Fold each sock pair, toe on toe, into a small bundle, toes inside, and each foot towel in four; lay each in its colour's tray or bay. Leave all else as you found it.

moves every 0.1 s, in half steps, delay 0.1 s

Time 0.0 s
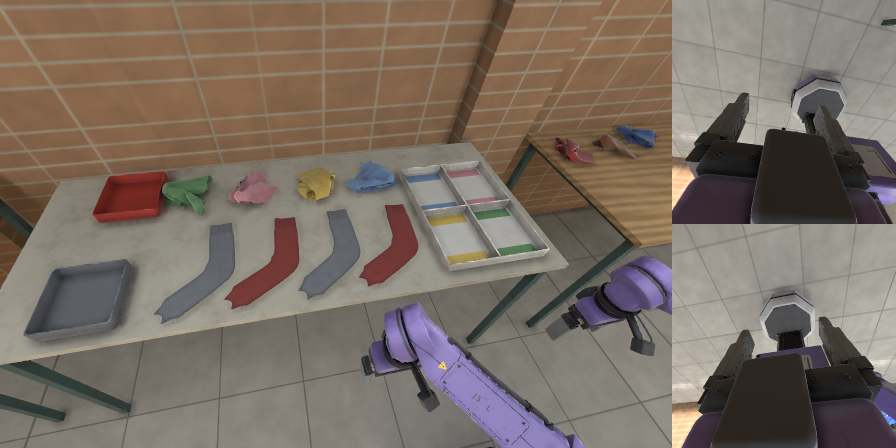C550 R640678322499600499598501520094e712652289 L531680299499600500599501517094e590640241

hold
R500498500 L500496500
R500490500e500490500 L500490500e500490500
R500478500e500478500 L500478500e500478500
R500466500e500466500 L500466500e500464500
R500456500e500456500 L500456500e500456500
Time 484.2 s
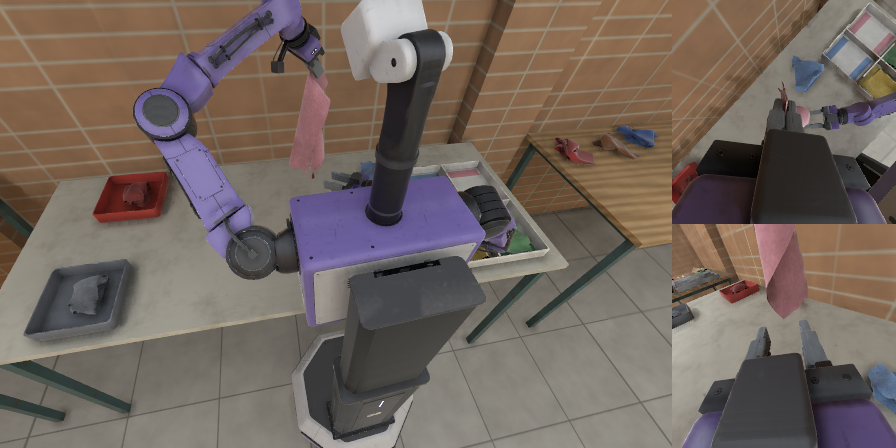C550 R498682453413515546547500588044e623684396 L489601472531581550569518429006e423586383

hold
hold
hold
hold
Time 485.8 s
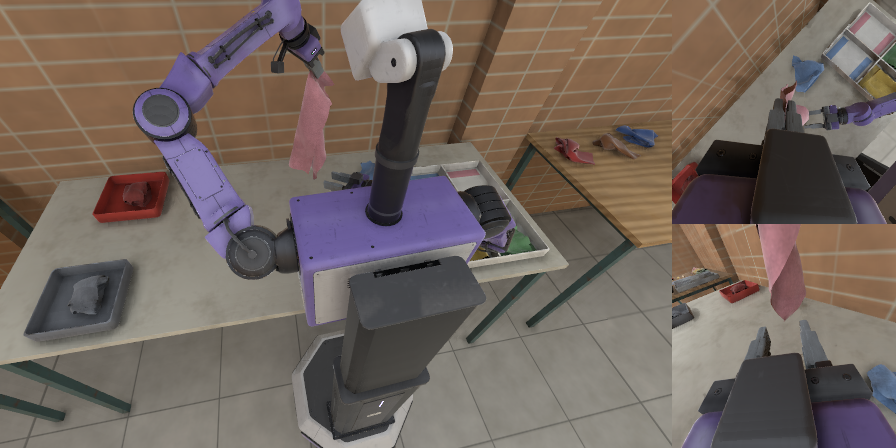C550 R498682453413515546547500588044e623684396 L489601472532581549568517429006e423586383

hold
hold
hold
hold
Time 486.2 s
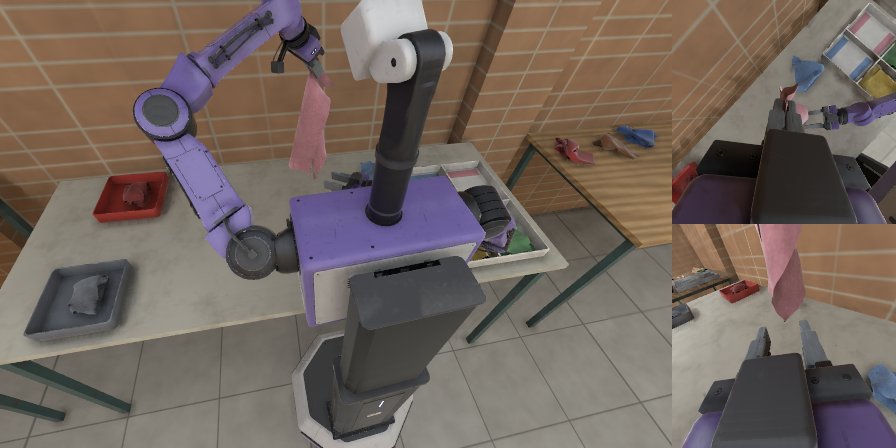C550 R498682453413515546547500588044e623684396 L489601472532581549568517429006e423586383

hold
hold
hold
hold
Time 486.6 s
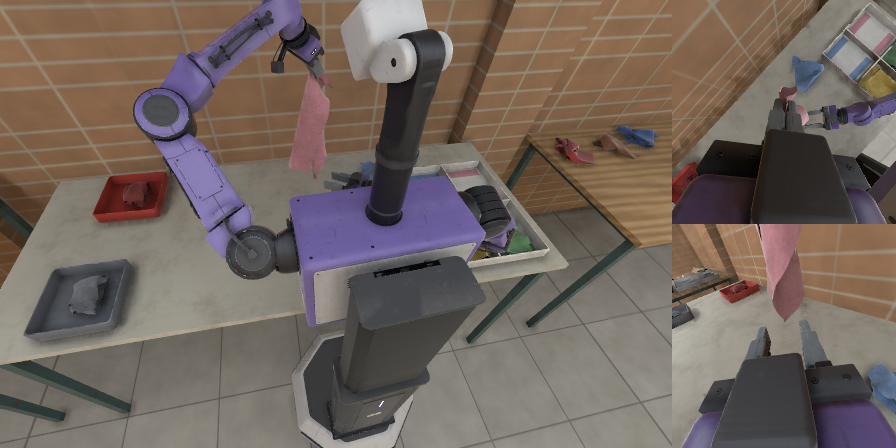C550 R498682453413515546547500588044e623684396 L489601472532581549568517429006e423586383

hold
hold
hold
hold
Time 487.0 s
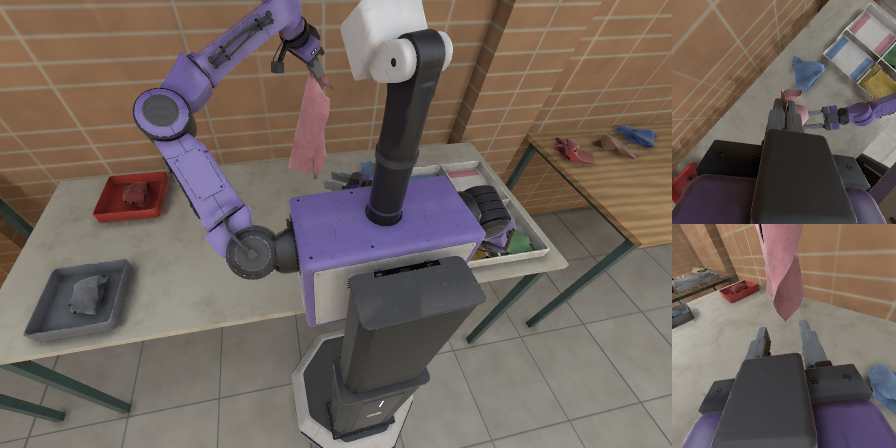C550 R498682453413515546547500588044e623684396 L489601472532581550568517429006e423586383

hold
hold
hold
hold
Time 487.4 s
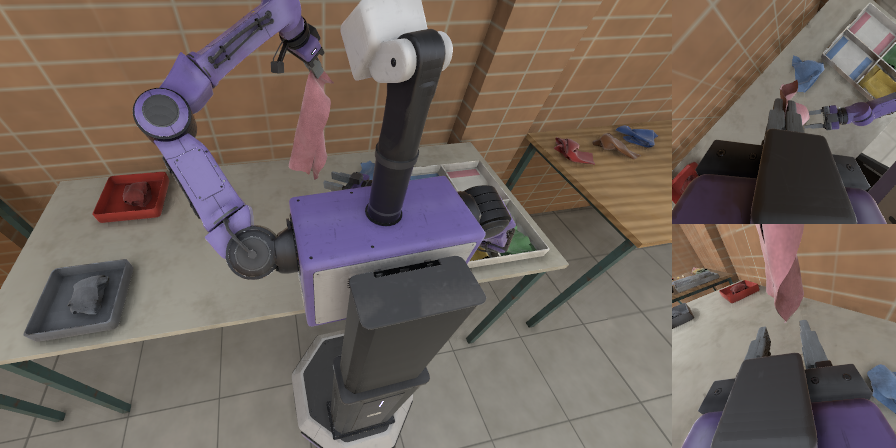C550 R498682453413515546547500588044e623684396 L489601472532581549568517429006e423586383

hold
hold
hold
hold
